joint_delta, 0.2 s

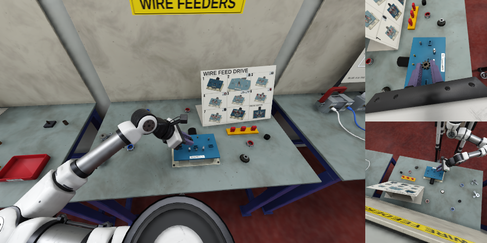R joints -86 79 84 139 76 63 24, 583 -54 127, 17 -65 -74, -96 -27 1, 21. Torso joints 604. Base. Head -4 47. Camera 250 -5 596, 68 -5 -73, -7 -100 0

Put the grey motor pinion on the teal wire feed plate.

R560602473454501559421479 B500500500
